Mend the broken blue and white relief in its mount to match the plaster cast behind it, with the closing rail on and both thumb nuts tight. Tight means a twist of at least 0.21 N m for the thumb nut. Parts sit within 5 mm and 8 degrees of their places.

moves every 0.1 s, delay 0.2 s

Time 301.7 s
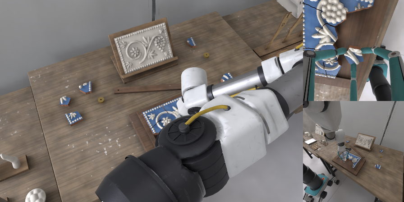C558 R527728366500600500517500401039t500474698i522514699m478513699e591595340

R499513499
R499517498
R499516498
R500512498
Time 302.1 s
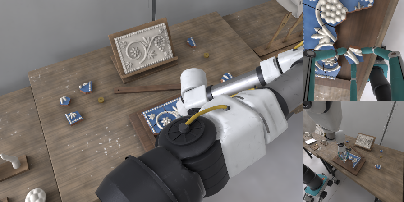C558 R527730366501600500516500401039t500474698i522514699m478513699e590596342

R500509499
R499506499
hold
R500502499
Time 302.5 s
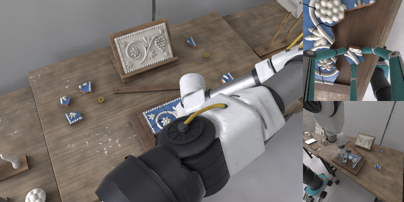C558 R527735366501600500516500401039t500474698i522514699m478513699e588598344

Rt500511498i486490496m515489495
Rt500504499i495497499m505496499
Rt500499500i501500500m499500500
Rt500499500i501501500m499501500
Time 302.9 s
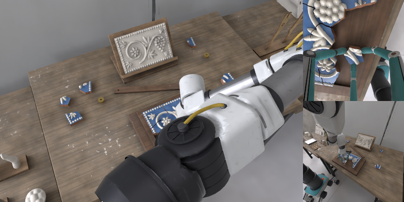C558 R527736366501600500516500401039t500474698i522513699m477513699e588598345

Rt500499500i501501500m499501500
Rt500498500i502501500m499501500
R499499498t500498500i502501500m498501500
hold
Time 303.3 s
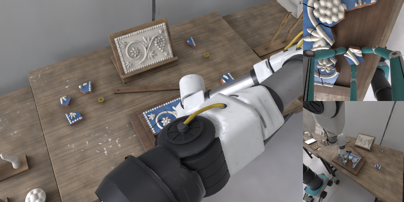C558 R527737366501600500516500401045t500471699i525515699m475515699e588598345

Rt500499500i501501500
Rt500498500i502500500m499500500
Rm499500500
Rt500498501
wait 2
R499495499m499501500
R499491499
R499485499
